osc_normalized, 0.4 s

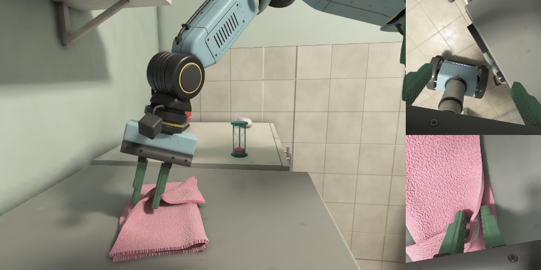R 573 -438 36, 26 -10 -96, 84 -46 28, 22. L 485 -43 224, 0 0 -100, 0 -100 0, 110. Camera 755 -10 238, -56 -80 -21, -82 58 -2

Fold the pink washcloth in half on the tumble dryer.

[-0.147, 0.163, 0.182, 0.023, 0.075, 0.000, 0.59, 0.000, 0.000, 0.000, 0.000, 0.000, 0.000, -1.00]
